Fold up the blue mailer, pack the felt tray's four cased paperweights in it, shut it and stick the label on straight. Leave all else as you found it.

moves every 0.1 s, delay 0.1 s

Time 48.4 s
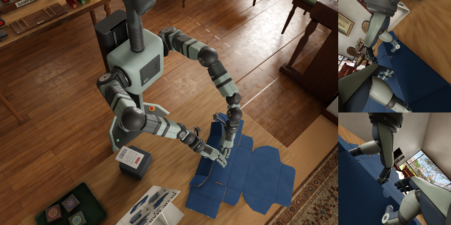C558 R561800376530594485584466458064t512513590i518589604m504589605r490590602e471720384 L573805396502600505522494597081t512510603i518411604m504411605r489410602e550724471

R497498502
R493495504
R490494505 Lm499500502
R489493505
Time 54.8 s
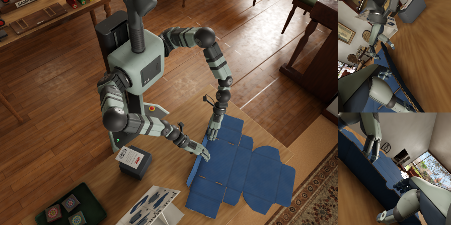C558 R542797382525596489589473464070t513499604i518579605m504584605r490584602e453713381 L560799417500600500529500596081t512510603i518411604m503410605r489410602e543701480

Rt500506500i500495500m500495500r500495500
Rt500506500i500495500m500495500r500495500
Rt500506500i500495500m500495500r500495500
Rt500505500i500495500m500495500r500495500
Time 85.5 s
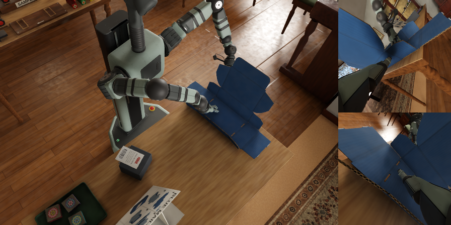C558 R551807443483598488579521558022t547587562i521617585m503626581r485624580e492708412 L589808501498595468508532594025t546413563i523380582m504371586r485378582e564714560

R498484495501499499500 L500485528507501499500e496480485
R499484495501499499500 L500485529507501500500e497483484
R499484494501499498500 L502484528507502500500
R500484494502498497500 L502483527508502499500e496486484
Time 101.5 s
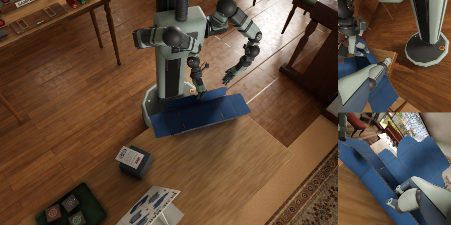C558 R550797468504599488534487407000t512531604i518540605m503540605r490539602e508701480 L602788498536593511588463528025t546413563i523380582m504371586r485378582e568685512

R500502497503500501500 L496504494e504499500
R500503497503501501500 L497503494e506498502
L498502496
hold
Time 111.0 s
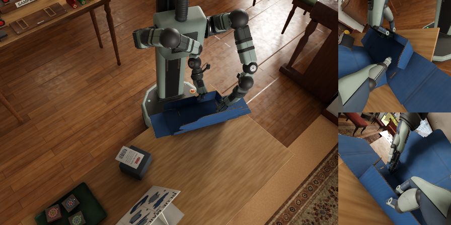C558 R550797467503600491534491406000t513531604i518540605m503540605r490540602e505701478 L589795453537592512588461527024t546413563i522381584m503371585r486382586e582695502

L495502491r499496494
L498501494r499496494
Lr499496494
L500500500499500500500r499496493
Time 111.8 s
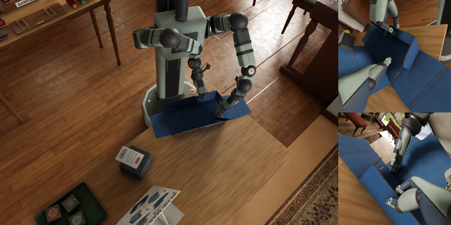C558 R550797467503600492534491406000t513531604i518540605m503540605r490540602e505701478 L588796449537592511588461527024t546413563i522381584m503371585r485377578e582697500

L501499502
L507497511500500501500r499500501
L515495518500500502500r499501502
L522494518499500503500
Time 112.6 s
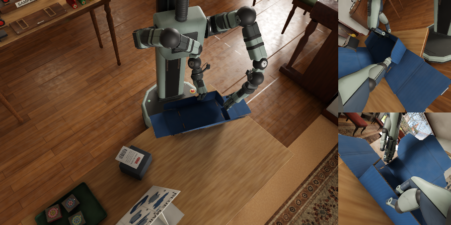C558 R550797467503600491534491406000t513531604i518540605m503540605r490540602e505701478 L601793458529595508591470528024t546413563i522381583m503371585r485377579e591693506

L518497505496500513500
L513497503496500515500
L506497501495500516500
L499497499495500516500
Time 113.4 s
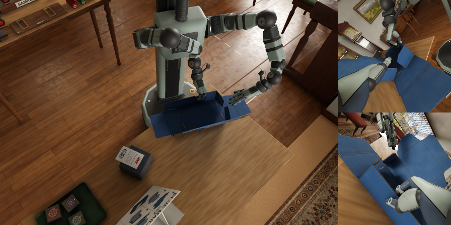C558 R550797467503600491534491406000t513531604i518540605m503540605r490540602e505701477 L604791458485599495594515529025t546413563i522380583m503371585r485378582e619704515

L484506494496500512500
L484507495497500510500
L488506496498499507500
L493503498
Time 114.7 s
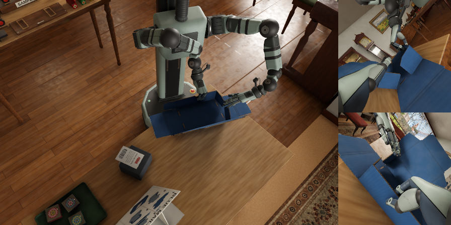C558 R550797467503600492534491406000t513531604i518540605m504540605r490540601e505701478 L595796454468594490590534527024t546413563i522381584m503371585r485378582e626716513

Rm500491494r500497499 L497505502
L497505505e503502502
Ri498477486m500489493 L497505508
Rm502487491 L497504508
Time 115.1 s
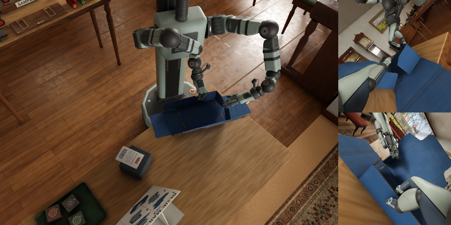C558 R550797467503600492534491406000t513531604i518540605m503540605r489540602e505701478 L594799455468594490590534527024t546413563i522381584m503371585r485378582e626717512

L497504508
Rm501488493 L497504508
Ri498478487 L497504508
L496504508
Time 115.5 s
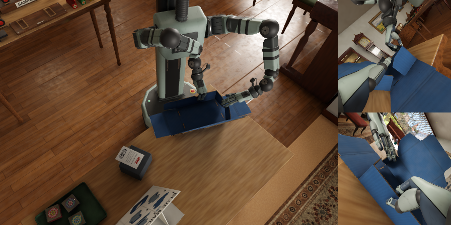C558 R551797467503600492534491406000t513531604i517540605m503540605r489540602e505701477 L593801458468594490590534527024t546413563i522381584m503371585r485378582e626716513

L496504507
L497505506
L498504505
L498504505
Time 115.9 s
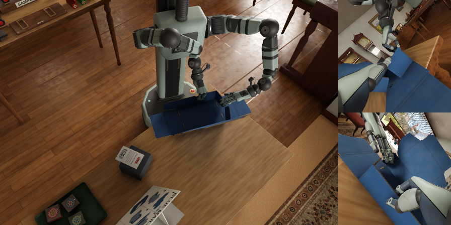C558 R550797467503600492534491406000t513531604i517540605m503540605r489540602e505701477 L592803461468594490590534527024t546413563i522381583m503371585r485378582e626716513

L498503504
Li501499498
hold
Li502499498
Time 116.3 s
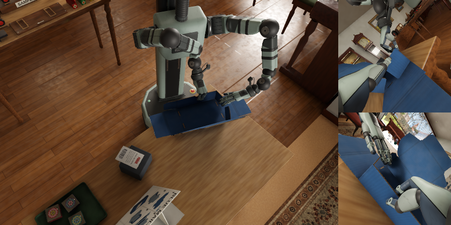C558 R551797467503600492534491406000t513531604i517540605m503540605r489540602e505701477 L591804463467594490590534527025t546413563i521380583m503371585r485378582e626716513

hold
L500498500i502498497
L501492498
L502485496
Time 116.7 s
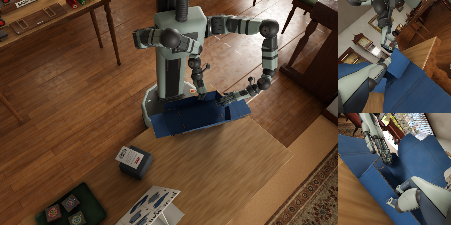C558 R551797467503600492534491406000t513531604i517540605m503540605r489540602e505701477 L592803462467594490590534528024t546413563i523381583m503371585r485378582e626716513

L503483492i500497496
L505486489i500498497
L506490485
L506494482
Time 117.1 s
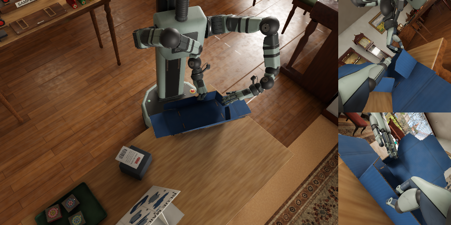C558 R550797467503600491534491406000t513531604i517540605m503540605r489540602e505701477 L594797458468594490590534527025t546413563i523380583m503371585r485378582e626714515

L505498481i500497497
L505502482i500498497
L503506487i500498497
L501508493i500501500
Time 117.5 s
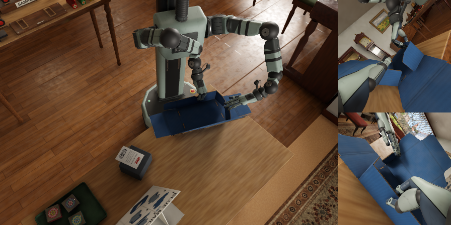C558 R551797467503600492534491406000t513531604i517540605m503540605r489540602e505701477 L596797451467594490590534527025t546413563i523379581m503371585r485378582e627719512

L499507499i500501501
Ri498477486r502496498 L498505504
L497503506
L497502508
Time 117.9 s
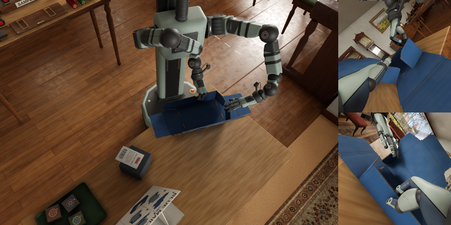C558 R551797467503600492534491406000t513531604i517540605m503540605r489540602e505701478 L596800450467594490590534527025t546413563i523380581m503371585r485378581e627722510

L497502509
L496502508
L496502508r501501502
L497501508500500500500
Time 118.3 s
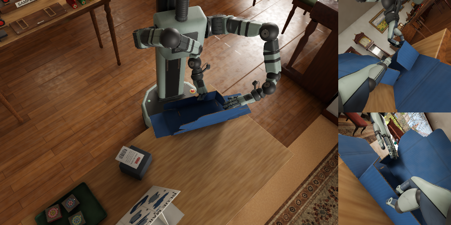C558 R551797467503600491534491406000t513531604i517540605m503540605r490540602e505701477 L595801454467594490590534527025t546413563i523380581m503371585r485378581e627720511

L497501507
L498501505r500500501
L498500503r500501501
hold
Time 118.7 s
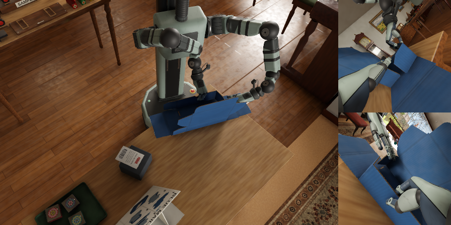C558 R550797467503600491534491406000t513531604i517540605m503540605r490540602e505701477 L595802456467594489590535528025t546413563i523380581m503371585r485377581e627718512

Lr500501501
Lr500501501
L499501501r499500500
L498502504
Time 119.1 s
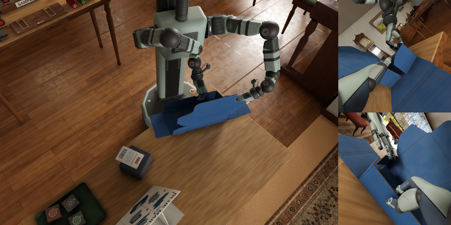C558 R550797467503600491534491406000t513531604i517540605m503540605r490540602e505701477 L594801456467594489590535527025t546413563i523380581m503371585r486379583e627718512

L497503506r499500499
L496504507r499500499
L496505508
L497505508r499500498
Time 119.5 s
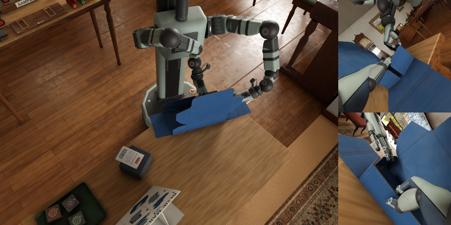C558 R550797467503600491534491406000t513531604i517540605m503540605r490540602e505701477 L593803459467594489590535527025t546413563i523380581m503371585r485379583e627717512

L497505508r500500498
L497506507r502500499
L495507506r502501499
L493505502r500500497
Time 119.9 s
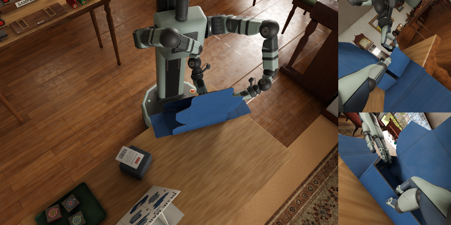C558 R550797467503600491534491406000t513531604i517540605m503540605r490540602e505701477 L592805462467594489590535527025t546413563i523380581m503371585r485378581e627717513

L491502499r500499496
L489501497r500500499
L489500497r500499500
L490500498r500499500
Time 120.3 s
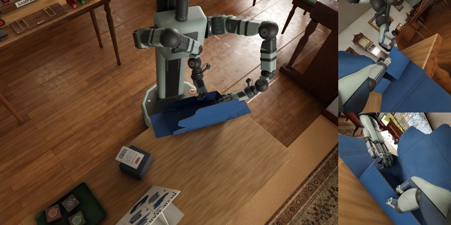C558 R551797467503600492534491406000t513531604i517540605m503540605r490540602e505701477 L589806461467594490590534527025t546413563i523380581m503371585r485378579e625717511

L491500498r500500501
L493500498r500502503
L495500499
Lt500499500r500501502
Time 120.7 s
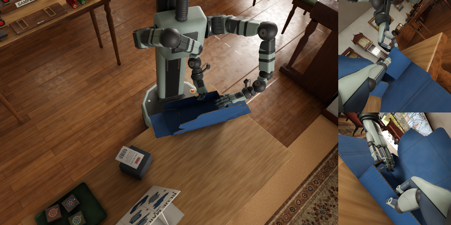C558 R551797467503600492534491406000t513531604i517540605m503540605r490540602e505701477 L586806460467594490590534528025t546413563i522379581m503371585r485378581e624717510

hold
L498500500t501500499
Lt500500499
Lt498499500
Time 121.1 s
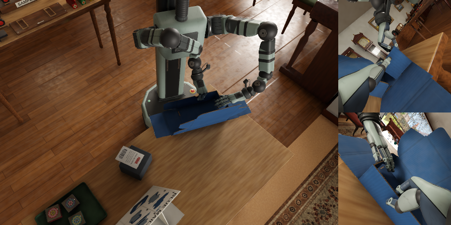C558 R551797467503600492534491406000t513531604i517540605m503540605r490540602e505701477 L585806460467594490590535528025t547413562i522379581m503371585r485378582e624717509

Lt500499500
L501497502499499501500t499499500
L506492504498499504500
L511488504498500507500t501500500
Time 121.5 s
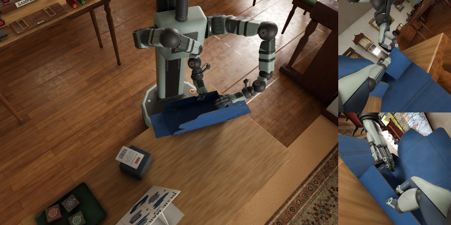C558 R550797467503600492534491406000t513531604i517540605m503540605r490540602e505701477 L586805461465593489589536528024t547412562i523380581m503371585r485378582e624717510

L513486498497500510500t501500500
L512488492497500510500
L510494486497500508500t501501500
L507499484498500506500
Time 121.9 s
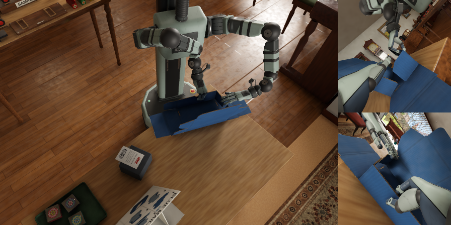C558 R550797467503600491534491406000t513531604i517540605m503540605r490540602e505701477 L591800459453587485583549526024t547413562i523380581m503371585r485378582e631722515

L504500484499500504500t499500500
L502500487499500503500
hold
hold
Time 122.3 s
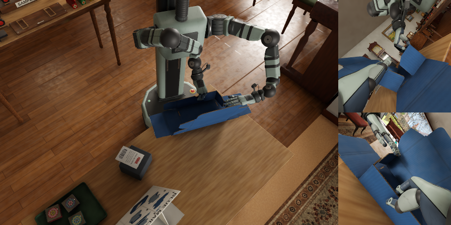C558 R551797467503600492534491406000t513531604i517540605m503540605r490540602e505701477 L593800452448584484580555525025t547413562i523380581m503371585r485378582e633732514

R499503501
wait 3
L498500500
hold
hold
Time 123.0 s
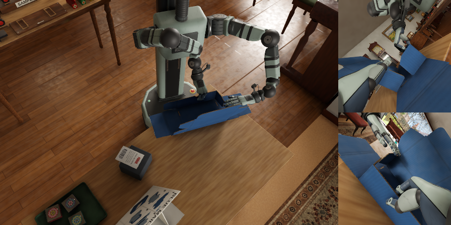C558 R551797467503600492534491406000t513531604i517540605m503540605r490540602e505701478 L592800452448584484580555525025t546413562i523380581m503371585r486378582e633732514

hold
L498503500
L498507500
L498508501
L497506504
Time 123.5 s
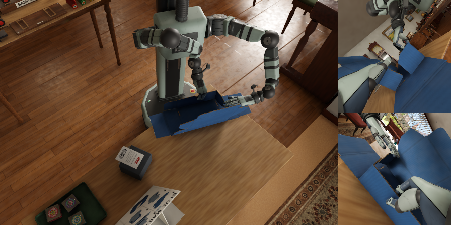C558 R551797467503600492534491406000t513531604i517540605m503540605r490540602e505701478 L592802452448584484580555525025t546413562i523380581m503371585r485378582e633733513

L497504507
L497503508
L497503509
L496504509
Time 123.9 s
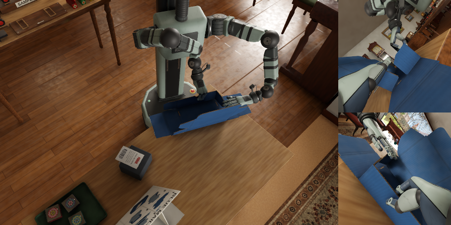C558 R551797467503600491534491406000t513531604i517540605m503540605r490540602e505701478 L591804455448584483580555525025t546413562i523380581m503371585r485378581e633733513

L496504509
L496504508
L496505508
L496505508
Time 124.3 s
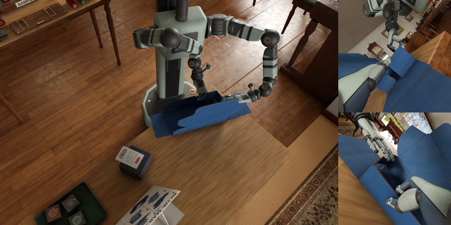C558 R551797467503600491534491406000t513531604i517540605m503540605r490540602e505701478 L590806459448584483580555525025t546413562i523380581m503371585r485378581e633732514

L497505507
L498506506
L499506504r499501501
L499505502r499502502
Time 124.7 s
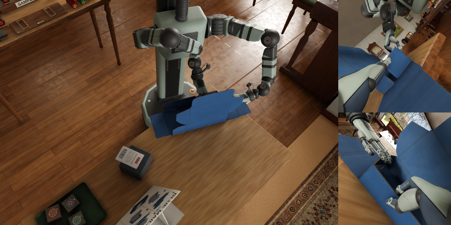C558 R551797467503600491534491406000t513531604i517540605m503540605r490540602e505701478 L589808461448583483580555525025t546413562i521378580m503371585r486378581e633732514

hold
L499503501
Li503502503
hold
L498502501i504504505r499502503
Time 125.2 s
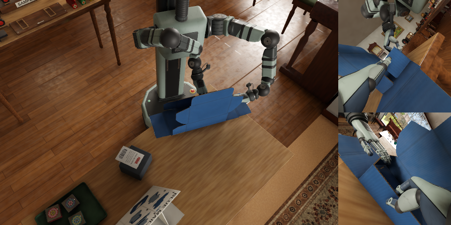C558 R551797467503600491534491406000t513531604i517540605m503540605r490540602e505701477 L589809461447583483579556525026t546413562i521376577m503371585r486378581e633733514

L496503501
L493504500i504505506r499503503
L491504499i504506507
L490504499i505506507
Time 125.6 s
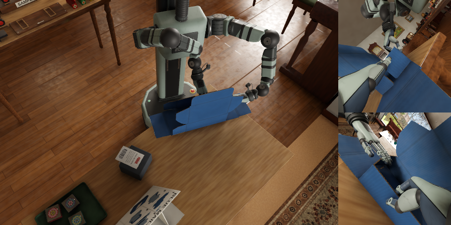C558 R551797467503600491534491406000t513531604i517540605m503540605r490540602e505701477 L588809461447583483579556525026t546413562i520377578m503371585r486378581e633733514

L490505499i506507508
L490505499r497503504
L490505499i506508509
L491505499i507508509r497503504
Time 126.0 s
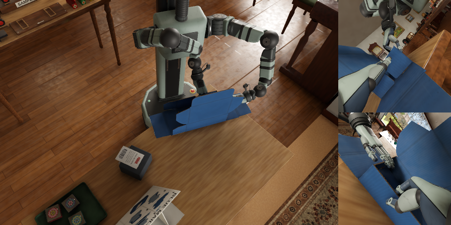C558 R551797467503600491534491406000t513531604i517540605m503540605r490540602e505701477 L584808460446583483579556525026t546413562i520377579m503371585r486377581e632733512

L493506499i507508509
L494506500i507508508r496503503
Li507507508r496503503
hold
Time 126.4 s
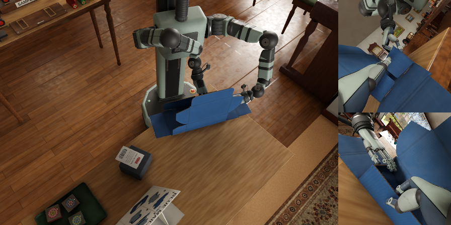C558 R551797467503600491534491406000t513531604i517540605m503540605r490540602e505701477 L581808459446583483579556525025t546413562i522379580m503371585r486378581e630732510

Li506509508r497504504
Li506510510
Rt504529486i499482491m501491495r500497498
R499502501t501511496i500494497m500497498r500499499
R499500501t500499500i501500500m500501500r501500500
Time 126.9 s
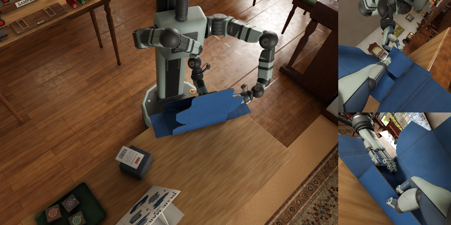C558 R551797467503600491534491406000t513531604i517540605m503540605r490540602e505701477 L581808459446583483579556525025t546413562i523379581m503371585r485379582e630732510

Ri500501500r500501500
R499499501r500501500
R499496501t500500499i499500500m500501500r500501500 Li505508508
R499490501500499500500t500498499i500502499m500503499r500503500
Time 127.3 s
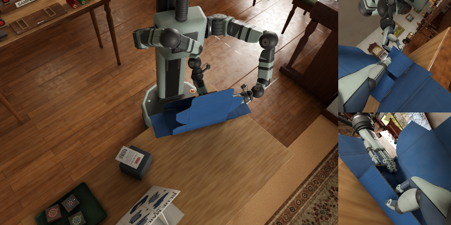C558 R551797467503600492534491406001t513529604i518543605m503542605r490542602e505701478 L581808459446583483579556525025t546413562i523379581m503371585r485378582e630732510

R496476499502496501500t500494500i500511500m500509500r500508500
R493465497504492501500t500491501i500517500m500513500r500509500
R490470494504488501500t500490501i500515499m500513500r500510500
R488481492502486501500t500490501i500510500m500512500r500512500 Lr498503503
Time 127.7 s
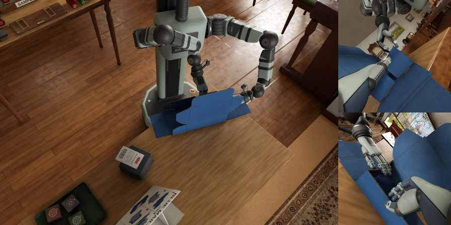C558 R549787466502600495540494408015t513524604i517552605m503550605r490549602e495695477 L581808459446583483579556525025t546413562i523379581m503371585r485379582e630732510

R487488490501485501500t500489500i500508500m500511500r500510500
R487491487501485501500t500489500i500509501m500511500r500512500e454510483 Li505508507
R485493485501484501500t500488500i500510500m500511500r500513500
R483495484501484501500t500488500i500511500m500511500r500514500
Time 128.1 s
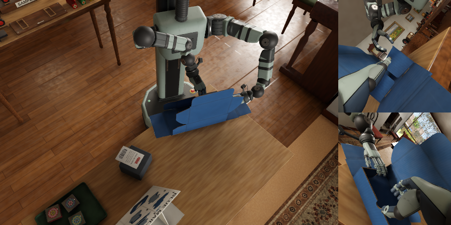C558 R544781462501600498559497419041t513511605i517565605m503565605r490562602e475695471 L581808459447583483579556525024t546413562i522380582m503371585r485379582e630732510

R481496484501484501500t500492500r500510500 Li505508507r498503504
R481497484501483501500t500497500
R481497486501483500500t500501500
R480498488500483500500 Lr497503504
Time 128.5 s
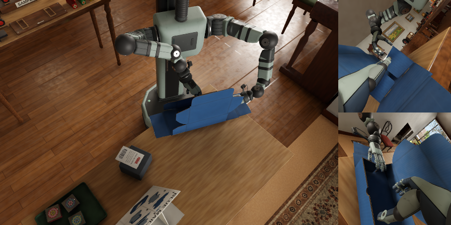C558 R536779454500600499577500436063t513500605i517576605m503576605r490576602e455702468 L581808459447583483579556525024t546413562i522382583m503371585r485378581e630732510

R478500490500483499500 Lr497503503
R477500492500482498500 Lr497503503
R475500493499482497500 Li506506506
R474501494499482497500 Lr497504504
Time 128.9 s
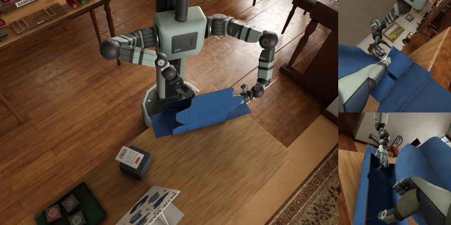C558 R527779450502600500591498458061t513502605i517576605m503576605r490576602e438711469 L581808459447583483579556525024t546413562i522382583m503371585r486378581e630732510

R473502495499482497500
R473502496499482497500
R474502497499482498500e480517509 Li506506507
R475501498499482498500
